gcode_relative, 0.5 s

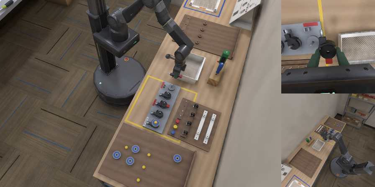R 642 -42 898, 0 0 -100, -28 96 0, 43. Base. Camera 1027 -906 2189, -32 39 -86, 77 64 0

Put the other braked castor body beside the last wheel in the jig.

G91 G1 X12.4 Y-51.7 Z-37.9 A0.0 B0.0 C0.0 S29.9
